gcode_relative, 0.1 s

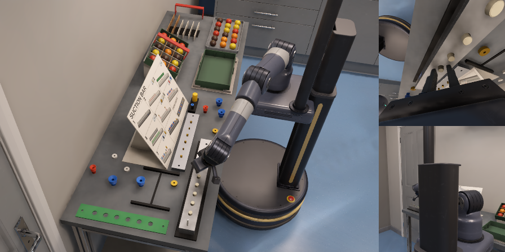R 319 573 56, 27 -37 -89, 72 69 -6, 26. Base. Camera 232 1511 1213, 11 -70 -71, -98 -19 5

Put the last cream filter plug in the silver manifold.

G91 G1 X-1.4 Y1.2 Z6.1 A0.0 B0.0 C0.0 S25.8
